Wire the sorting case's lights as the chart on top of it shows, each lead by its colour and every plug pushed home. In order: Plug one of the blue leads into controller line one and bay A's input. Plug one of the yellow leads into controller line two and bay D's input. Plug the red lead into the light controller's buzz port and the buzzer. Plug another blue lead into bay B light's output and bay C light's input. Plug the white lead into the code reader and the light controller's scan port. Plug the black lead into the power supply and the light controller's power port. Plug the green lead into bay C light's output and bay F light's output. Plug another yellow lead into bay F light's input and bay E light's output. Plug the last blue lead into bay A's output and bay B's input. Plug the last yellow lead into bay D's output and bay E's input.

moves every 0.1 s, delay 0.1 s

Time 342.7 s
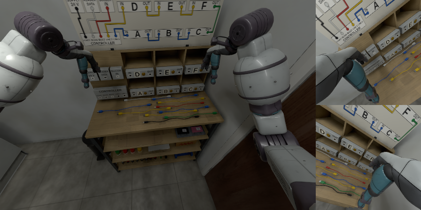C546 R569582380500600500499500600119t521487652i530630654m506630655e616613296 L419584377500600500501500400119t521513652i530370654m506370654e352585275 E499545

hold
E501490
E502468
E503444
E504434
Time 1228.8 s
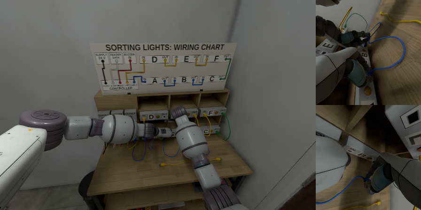C530 R558660401527587460539528588003t521540653i525572655m509556580e563642297 L516666413499582558403513480002t522459653i526428655m509445579e404572326 E500529

hold
Lt501500500i500500499
Lt500501500i500499500
Lt501505500i500495500m500500501
Lt500508500i498491500m500501507
Lt500505500m500502509
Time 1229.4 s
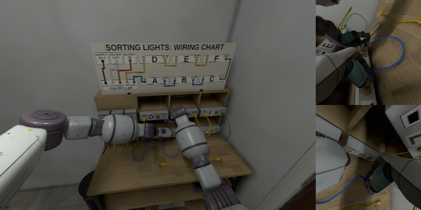C530 R558660401527587460539528588003t521540653i525572655m509556580e563642297 L516666413499582558403512480009t522463653i526424655m509445580e404572326 E500529

Lt499502500i498496500m500501509
Lm500499507
Lt500499500i499500500
Lt500499500
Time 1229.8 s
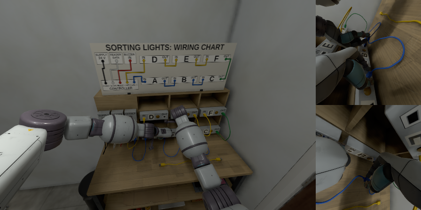C530 R558660401527587460539528588003t521540653i525572655m509556580e563642297 L516666413499582558403512480015t521467653i524418655m509446591e404572326 E500529

Lm500500501
Lm500500501
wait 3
R499500499501499500500
R499499498501498500500
R499499497502497500500
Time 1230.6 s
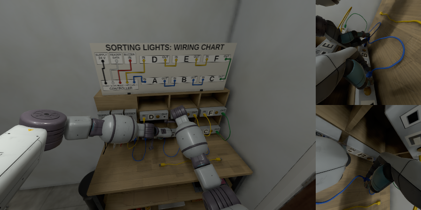C530 R557660401528588461538528588003t521540653i525572655m509556580e563642296 L516666413499582558403512480014t522466653i523418655m509446593e404572326 E500529

R500499497503495500500 L500499499
R499500496503493499500
R499499494504492499500 L500498499
R498498493505491499500 L499497499
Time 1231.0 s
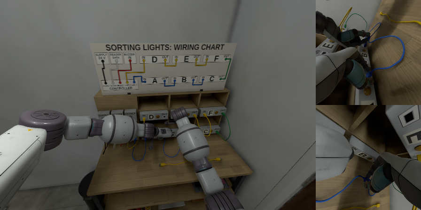C530 R557660399531589467531523592003t521540653i525572655m509556580e566646292 L516666413499582558403512480014t522466653i523418655m509446593e404572326 E500529

R499498492506490500500 L499496499
R498499492506489500500e522510484 L500496498
R498499492506488499500i501493498 L500495497
R499499492507488499500t502509498i501491498 L500494497
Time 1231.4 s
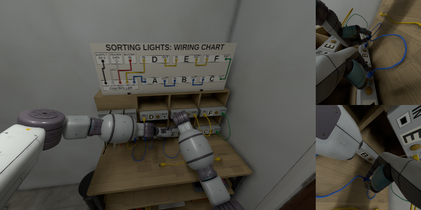C530 R557659397537591480516515598003t521540653i525572655m509556580e574650285 L516664412499582558403512480014t522466653i523418655m509446593e403571325 E500529

R498499491507487499500t502507498i501493498m500500499 L500492497
R498500490507487499500t502509498i501492498 L500492496
R499500490507487499500t502510498i501490497 L498493496500498500500
R499499491507487500500t502512497i501489496 L497494495499497500500
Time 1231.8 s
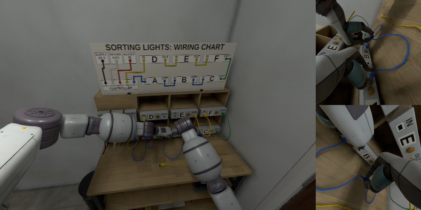C530 R556659394541591497497504600003t521540653i525572655m509556579e581655275 L516661411498582558403513480014t522466653i523418655m509446593e401569325 E500529

R498499491506487500500t502513497i501487496 L495496495499495499500
R497499492505487500500t502514496i502486495 L493496496499493499500
R496499494503486500500 L492499494499491499500
R494498497502485500500e521497492 L492497495500490499500
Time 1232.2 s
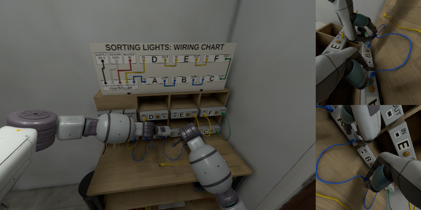C530 R555658391540590513478496597002t520541653i524571655m509556579e589656267 L513659409494583556405513471014t522466653i523418655m509446593e398572322 E500529

R493499499501485500500 L491499494500490499500
R493500499500485500500 L491499495499491499500
R493499499499485501500 L492499494499491499500
R493498499499485501500 L491498495500490499500
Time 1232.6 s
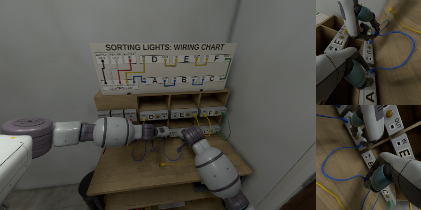C530 R551657390537590523457495590002t520541653i524571655m509556579e597654266 L509658406488583554410514458014t522466653i523418655m509446593e394577320 E500529

R493499499500485501500 L491499495499490499500
R493499499500485501500 L491498496499491499500
R493499499500485501500 L492498495500491499500e498503498
R494499499500484501500 L492499495500491499500
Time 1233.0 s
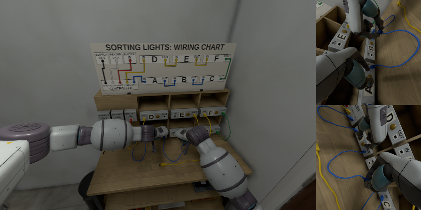C530 R548657390531590531438495578002t520541653i524571655m509556579e603651266 L505657404483584551417515446014t522466653i523418655m509446593e392580318 E500529

R494499499499484501500 L492497496499491500500
R494498499499485500500 L491498495499490500500
R493499501500485501500 L492498496499490499500
R493500502500485501500 L492500496499491499500
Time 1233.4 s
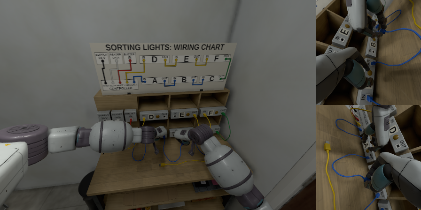C530 R545656390524590536422495562002t520541653i524571655m509556579e609648267 L501657402477585547426516435014t522466653i523418655m509446593e391582317 E500529

R494500506500485501500 L495500497499491499500
R494501509499485500500 L497500497500490499500
R493503510499485500500 L498500498500490500500
R493503510499485501500 L498501498499491500500
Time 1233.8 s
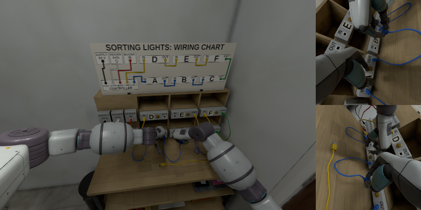C530 R541657393515590540410496544002t520541653i524571655m509556579e612643272 L499657400472586543436517425014t522466653i523418655m509446593e393585317 E500529

R493502511500485501500 L498501499499491499500
R493501511500484501500 L498501498499491499500
R493502511500484500500 L499501498499490499500e509502504
R493503512500485500500 L499501499499490499500
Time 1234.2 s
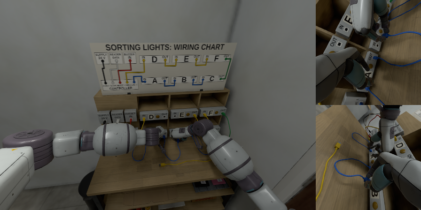C530 R538657397505590543403495522002t520541653i524571655m509556579e612638278 L498657399468587537447516417014t522466653i523418655m509446593e396587318 E500529

R494506512499487501500 L499500499500491499500
R496508513499490501500 L499501498499491500500
R498509514500493500500 L498501498499491500500
R500509514500495500500 L498501499499490499500
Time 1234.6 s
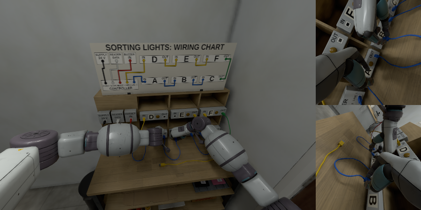C530 R535660403497590543400495505002t520541653i524571655m509556579e609636285 L497657398465588531459515410014t522466653i523418655m509446593e399589319 E500529

R500509513500496500500t502512496i502489496 L498502498499490499500
R501508512500497500500t502508498i501493498 L499501498500491499500
R500508509500498500500t502506498i501494498 L499501499500491499500
R500506507500498500500 L498501499499491499500
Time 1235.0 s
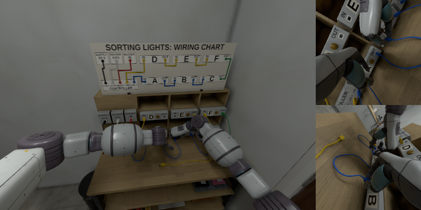C530 R536664408495591542400494499003t521540653i524572655m509556579e606634288 L496658397463589525473515405014t522466653i523418655m509446593e402592319 E500529

R500503505m500500501 L498501499499490500500e510501504
R500501503 L499502499499490500500
L501503500499491499500
L501505500499491499500
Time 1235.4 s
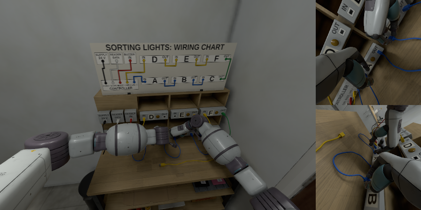C530 R535665410494591542400494497003t521540653i524571655m509556579e605634290 L495659397461590518487514402014t522466653i523418655m509446593e406593321 E500529

L503504500499491499500
L504503500499490499500
L503503500499490500500
L503505500500491500500
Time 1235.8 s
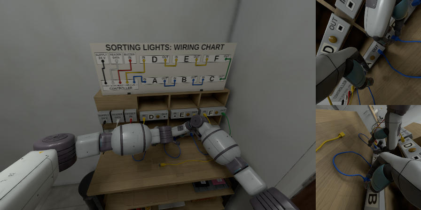C530 R535665410494590542400494498003t521540653i524571655m509556579e605634290 L496660397461591511501513401014t522466653i523418655m509446593e412596322 E500529

L503504500500492500500
L503503501499492499500
R500500500 L503502501499492499500e511501503
L502503500500494500500
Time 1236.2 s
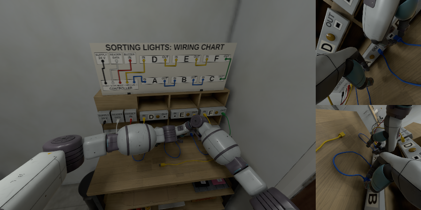C530 R535665410494590542400494498003t521540653i524571655m509556579e605634290 L498662397461592505513511402014t522466653i523418655m509446593e417598322 E500529

L501502500500496500500
hold
hold
hold
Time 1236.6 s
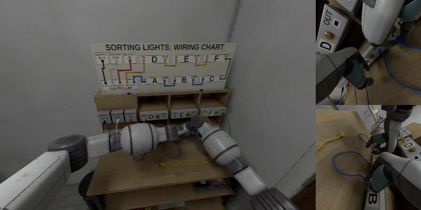C530 R535665410494591542400494498003t521540653i524571655m509556579e604634289 L498663396461592503518511402014t522466653i523418655m509446593e419599323 E500529

L501501500500498500500
L502501500500496500500
L502502500500496499500
Rt500507499 L501502501500496499500
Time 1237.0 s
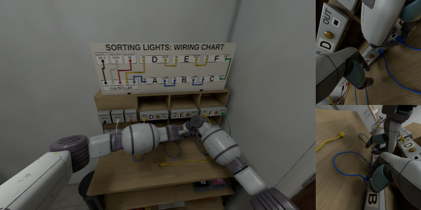C530 R535665410494591542400494498003t521540653i524571655m509556579e605634289 L498663396461592501522511403014t522466653i523418655m509446593e420600323 E500529

L501502500499497500500
L501501500499498500500
L501500500500499500500
L500500500500499500500
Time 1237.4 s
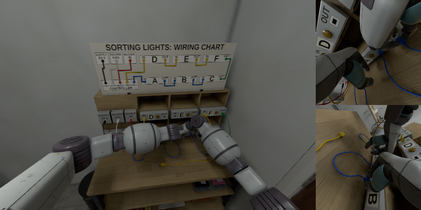C530 R535665410494590542400494498003t520540653i524571655m509556579e605634289 L499664396461592499526510404014t522466653i523418655m509446593e422600323 E500529

hold
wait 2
R500500501
R500499501499500500500
R499499502498500500500
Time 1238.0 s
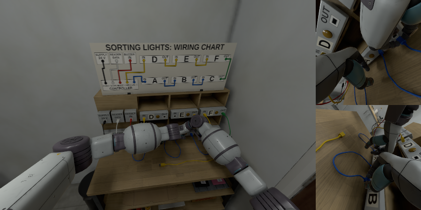C530 R535665410494591542400494498003t520540653i524571655m509556579e604634290 L499664396461592499526510404014t522466653i523418655m509446593e422600323 E500529

R499498503497500500500
R499498503497501501500
R499498503497501501500
R499499502497501500500
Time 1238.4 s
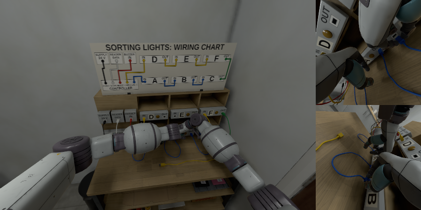C530 R535665411493592538400493499003t520540653i524571655m509556579e603632292 L499664396461592499526510404014t522466653i523418655m509446593e422600323 E500529

R499498502497501500500
R499499502497501501500
hold
R500499501499500500500
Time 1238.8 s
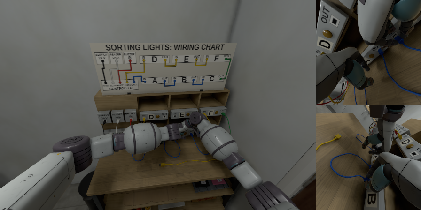C530 R535665412493594534400493500003t520540653i524571655m509556579e602631294 L499664396461592499526510404014t522466653i523418655m509446593e422600323 E500529

hold
L500500500
hold
hold
R500500501
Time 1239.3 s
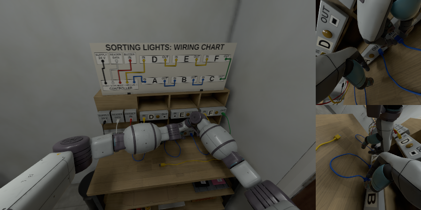C530 R535664412493594534400493500003t520540653i524571655m509556579e602631294 L499664396461592499526510404014t522466653i523418655m509446593e422600323 E500529

hold
R500500501
R500500502
R499500502
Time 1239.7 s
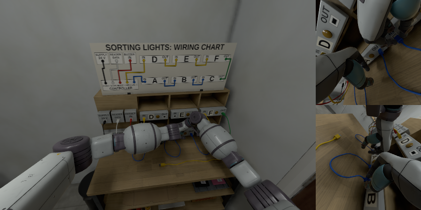C530 R535664412493594534400493500003t520540653i524571655m509556579e601631295 L499664396461592499526510404014t522466653i523418655m509446593e422600323 E500529

R499500502
R500500502
R500500502
R500500502t502508498
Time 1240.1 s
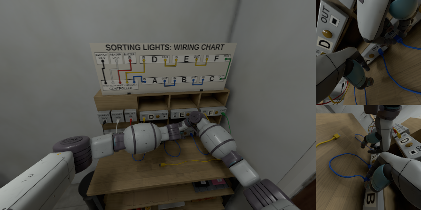C530 R534664413493594534400493500003t520540653i524571655m509556579e601631295 L499664396461592499526510404014t522466653i523418655m509446593e422600323 E500529

R500501502t502509497i501492498
Rt501511497i501491497m500500499
Rt501512497i502489497
Rt501513496i502488496
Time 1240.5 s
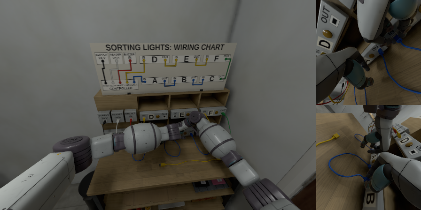C530 R534664413493594534400493500003t521540653i524571655m509556579e601630296 L499664396461592499526510404014t522466653i523418655m509446593e422600323 E500529

Rt501514496i502486496
hold
R500500502
hold
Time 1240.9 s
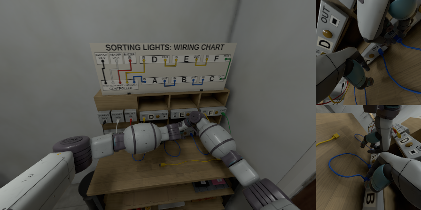C530 R534664413493594534400493500002t521541653i524571655m509556579e600630296 L499664397461592499526510404014t522466653i523418655m509446593e422600323 E500529

R501501503
R501501503
R500501503
R501500503
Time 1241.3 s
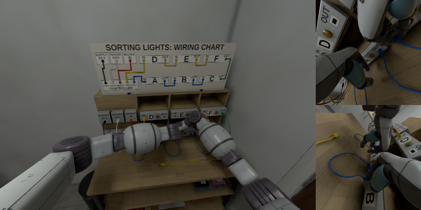C530 R534664414493594534400493500002t521541653i524571655m509556579e600630296 L499664397461592499526510404014t522466653i523418655m509446593e422600323 E500529

R501501504
hold
R500502504
hold
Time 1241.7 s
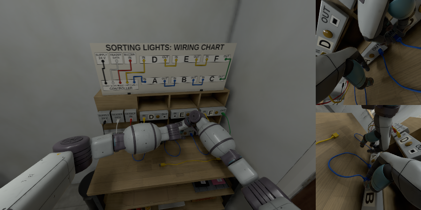C530 R534664415493594534400493500002t521541653i524571655m509556579e600630297 L499664397461592499526510404014t522466653i523418655m509446593e422600323 E500529

hold
hold
R501501504t502522492i504479491m500500501
Rt503530488i506471486
R501501505t503531488
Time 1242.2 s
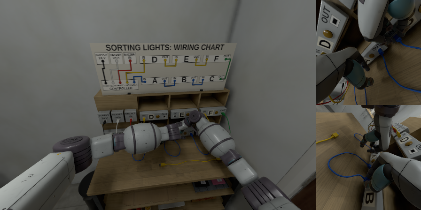C530 R534664415493594534400493500002t521541653i525571655m509556579e600630297 L499664397461592499526510404014t522466653i523418655m509446593e422600323 E500529

R501502506
R501502506m500500499
R501502507
hold
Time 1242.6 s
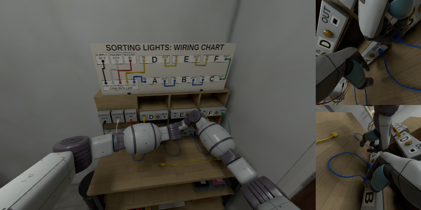C530 R534665416493594534400493500001t521541653i524570655m509556579e599629298 L499664397461592499526510404014t522466653i523418655m509446593e422600324 E500529

R501502506
hold
hold
hold
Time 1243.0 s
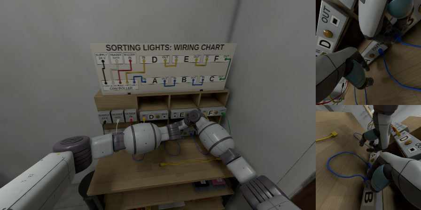C530 R534664416493594534400493500001t521541653i524570655m509556579e599629298 L499664397461592499526510404014t522466653i523418655m509446593e422600324 E500529

R501502505
R502502506
R502503507
R502503508
hold
R502504509
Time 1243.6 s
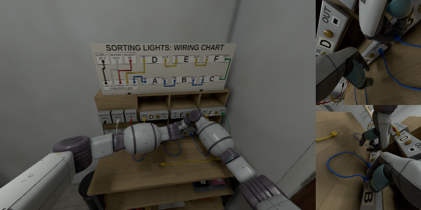C530 R534665417493594533400493500001t522541653i524570654m509556579e599629299 L499663397461592499526510404014t522466653i523418655m509446593e423600324 E500529

L500502502500500500500
R502504509
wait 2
R502505510
R503505511
hold
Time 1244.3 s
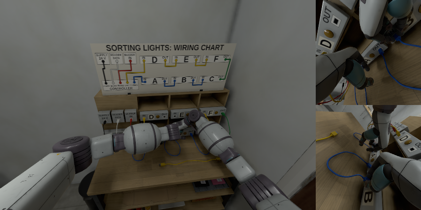C530 R534665417493594533400493499001t522541653i524571654m509556579e598629300 L499663397461592499526510404014t522466653i523418655m509446593e422601324 E500529

hold
R502505509
R502504508
R501504507
R501503505
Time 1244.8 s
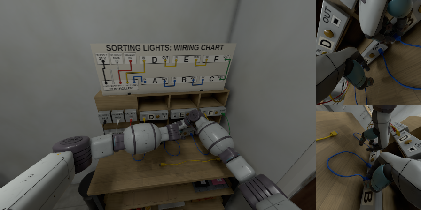C530 R534665417493594533400493499001t523541653i524571655m509556579e598629299 L499664397461592499526510404014t522466653i523418655m509446593e422601324 E500529

R501503504
R501502503
R501502502
R501501501
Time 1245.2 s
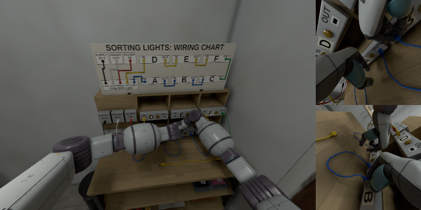C530 R534664416493594534400493500001t522542653i524571655m509556579e599629298 L499664397461592499526510404014t522466653i523418655m509446593e422600323 E500529

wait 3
Rt504530488
R501501500
hold
R501501499
hold
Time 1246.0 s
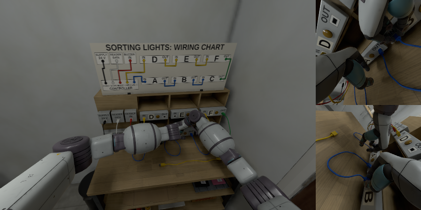C530 R535665416493594534400493500001t521542653i524571655m509556579e599630297 L499664396461592499526510404014t522466653i523418655m509446593e422600323 E500529

hold
Rt503523492i504477491
Rt501508498i501492498
Rt500499500i500501500
hold
Rt500499500
Rt500499500i500500499
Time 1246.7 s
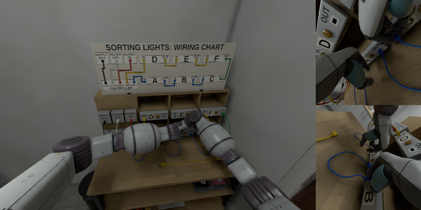C530 R535665416493594534400493500004t521540653i524574655m509556579e599630297 L499664396461592499526510404014t522466653i523418655m509446593e422600323 E500529

Rt501497500i500502500
Rt501493500i499507499m500498503
Ri499509499m500500505
Rt500497500i499506500m500499510
hold
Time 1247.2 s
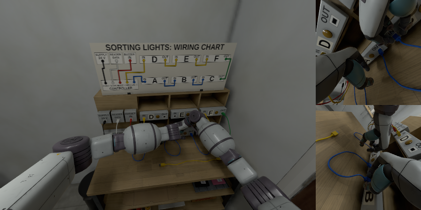C530 R535665416493594534400493500014t521534653i523582654m509555582e599630297 L499664396461592499526510404014t522466653i523418655m509446593e422600323 E500529

Rm499501505
Rm500500503
Rm500500503
hold
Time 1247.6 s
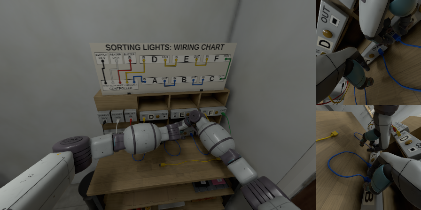C530 R535665416493594534400493500014t521534653i523583655m509554591e599630297 L499664396461592499526510404014t522466653i523418655m509446593e422600323 E500529

Ri500499500m500500502
R500499500t500502500i500497500 L501500498t500497500i500503500
R499497499t500500501i500499500 L501500495t500499500i500501500
R499494498t500502500i500497499 L502500490500501500500
R500492497t500499500i500501500 L502500486499501500500i500499500
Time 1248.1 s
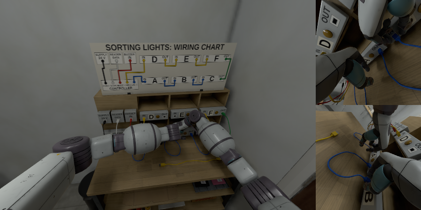C530 R534664415493594534400493500013t521535653i523581655m509554592e600629297 L499664395461592499526510404012t522465653i523419655m509446593e422601322 E500529

R501490495 L503500481499502500500t500501500e495501498
R501488494t500499500 L504500479499502500500
R503489491500502500500 L505500478499502500500
R504491487500504500500 L504501478
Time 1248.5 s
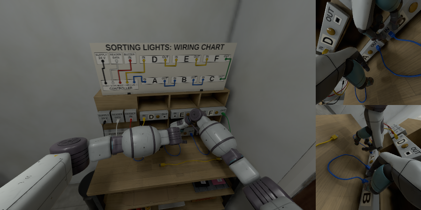C530 R535659413493594534400493500013t521534653i523582655m509554592e602629296 L500664387462592500523509403013t522466653i523419655m509446593e419602321 E500529

R506494481500506500500 L504501478498501500500e496502498
R509495477500508500500 L505500478498502500500
R511496475500510500500 L505500479499502500500
R511497475500510500500 L506501480499502500500
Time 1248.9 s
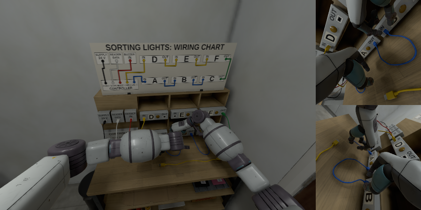C530 R538657405497594535401493511013t521534653i523582655m509554592e610633287 L502664378462592499521508402013t522466653i523418655m509446593e418604320 E500529

R511498476500510500500 L508503482498502500500
R513498477500510500500 L511504483498502500500
R516500478500510500500 L513506484
R519500480500511499500 L513505485499502500500e508503501
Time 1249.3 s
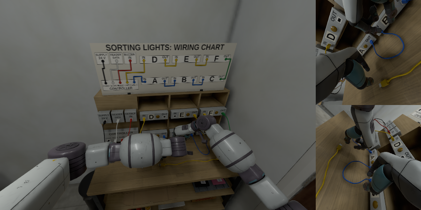C530 R543655395503594535404493526013t521534653i523582655m509554592e618637276 L506665370462593499518506402013t522466653i523418655m509446593e419606319 E500529

R520501480500511499500 L512505486
R520501480500511500500 L510505487499501500500
R520502481500511500500 L508504490499501500500
R519502482500511499500e510506476 L505502495
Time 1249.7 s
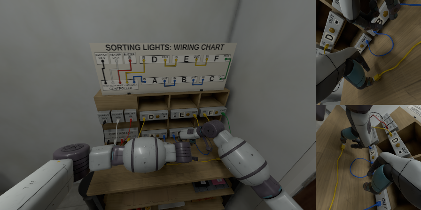C530 R552656386509593534409494541013t521534653i523582655m509554592e624638265 L511668364462593498516505401013t522466653i523418655m509446593e422608319 E500529

R519501482500511499500 L503500498
R518502482500511500500
R518502482500511499500 L500500500
R519502482500512499500
